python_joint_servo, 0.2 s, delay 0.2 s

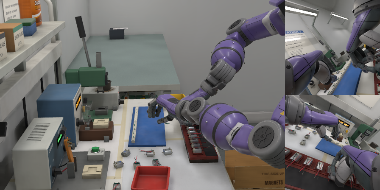R joints 83 64 -94 132 13 -65 96, 421 -177 33, 5 12 -99, 99 -10 4, 0, tips 18 39 106, 20 53 108, 7 44 67, -10 41 60. L joints 60 20 -64 98 -7 -21 42, 524 -134 84, 48 -48 -73, -47 57 -68, 10, tips 15 -34 124, 21 -59 126, 4 -59 125, -12 -60 122. Torso joints 405. Base. Camera 492 1248 570, 6 -96 -28, -100 -5 -3
right.servo_j([1.457, 1.116, -1.643, 2.295, 0.226, -1.141, 1.671])
right.gripper.move(0.000)
right.move_thumb(0.018, 0.039, 0.106)
right.move_index(0.020, 0.053, 0.108)
right.move_middle(0.007, 0.044, 0.067)
right.move_ring(-0.010, 0.041, 0.060)
left.servo_j([1.051, 0.352, -1.114, 1.702, -0.126, -0.358, 0.740])
left.gripper.move(0.010)
left.move_thumb(0.015, -0.034, 0.124)
left.move_index(0.021, -0.059, 0.126)
left.move_middle(0.004, -0.059, 0.125)
left.move_ring(-0.012, -0.060, 0.122)
torso.move(0.405)
base.move(0.000, 0.000, 0.000)

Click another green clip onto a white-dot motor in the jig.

right.servo_j([1.455, 1.115, -1.644, 2.293, 0.223, -1.140, 1.673])
right.gripper.move(0.004)
right.move_thumb(0.018, 0.033, 0.107)
right.move_index(0.020, 0.059, 0.108)
right.move_middle(0.007, 0.044, 0.068)
